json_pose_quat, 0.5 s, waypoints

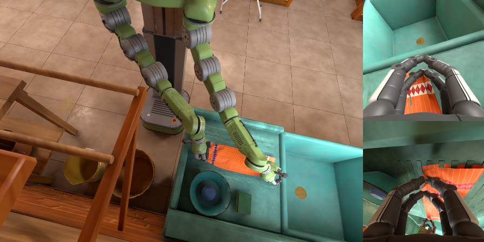R 569 373 42, 29 34 -89, -96 11 -27, 0, tips 19 -3 147, 18 7 149, -18 5 148, -18 -6 148. L 587 762 41, 5 74 -67, 95 -24 -19, 0, tips 18 5 148, 18 -5 149, -18 -6 149, -18 9 148. Camera 790 251 938, -40 -4 -91, -21 98 6
{"right": {"position": [0.569, 0.373, 0.042], "rotation": [0.231, -0.666, 0.709, 0.027], "gripper": 0.000, "thumb": [0.019, -0.003, 0.147], "index": [0.018, 0.007, 0.149], "middle": [-0.018, 0.005, 0.148], "ring": [-0.018, -0.006, 0.148]}, "left": {"position": [0.587, 0.762, 0.041], "rotation": [0.312, -0.745, -0.531, -0.258], "gripper": 0.000, "thumb": [0.018, 0.005, 0.148], "index": [0.018, -0.005, 0.149], "middle": [-0.018, -0.006, 0.149], "ring": [-0.018, 0.009, 0.148]}}

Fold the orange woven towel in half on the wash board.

{"right": {"position": [0.560, 0.370, 0.068], "rotation": [0.220, -0.672, 0.706, 0.043], "thumb": [0.019, 0.011, 0.140], "index": [0.018, -0.015, 0.137], "middle": [-0.018, -0.016, 0.137], "ring": [-0.018, 0.014, 0.138]}, "left": {"position": [0.575, 0.763, 0.070], "rotation": [0.286, -0.736, -0.562, -0.247], "thumb": [0.018, -0.010, 0.140], "index": [0.018, 0.017, 0.136], "middle": [-0.018, 0.016, 0.137], "ring": [-0.018, -0.013, 0.137]}}
